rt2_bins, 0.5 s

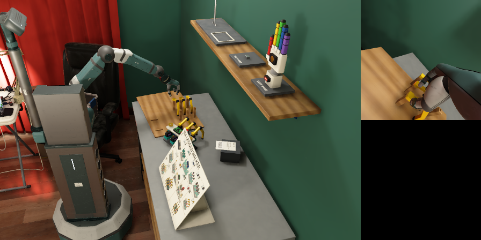R 324 -619 143, 2 -1 -100, 36 -93 1, 20, tips 15 22 124, 15 72 126, 6 43 74. Base. Camera -1552 -529 1258, 81 -6 -58, -7 -100 0

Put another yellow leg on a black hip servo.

0 127 127 124 128 128 128 201 128 128 128 128 128 128 128 128 128 128 128 128
